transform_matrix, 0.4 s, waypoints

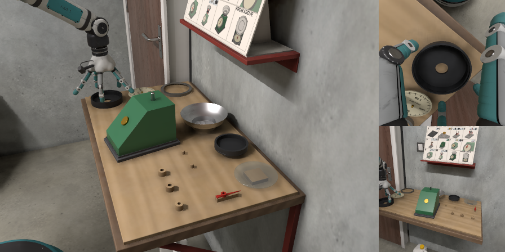R 591 138 60, 0 0 -100, 50 86 0, 134, tips 0 -75 148, 108 -35 133, 44 61 148, -44 61 147, -109 -36 133. Base. Camera 205 -1087 604, 46 73 -50, 84 -54 -1
matrix: -0.864 0.504 -0.002 0.591 0.504 0.864 -0.001 0.138 0.001 -0.001 -1.000 0.060; gripper: 0.134; thumb: 0.000 -0.075 0.148; index: 0.108 -0.035 0.133; middle: 0.044 0.061 0.148; ring: -0.044 0.061 0.147; little: -0.109 -0.036 0.133
base: 0.000 0.000 0.000

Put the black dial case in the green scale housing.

matrix: -0.864 0.504 -0.003 0.591 0.504 0.864 0.000 0.138 0.002 -0.002 -1.000 0.034; gripper: 0.124; thumb: 0.000 -0.070 0.146; index: 0.112 -0.037 0.129; middle: 0.041 0.056 0.147; ring: -0.040 0.055 0.147; little: -0.113 -0.037 0.129
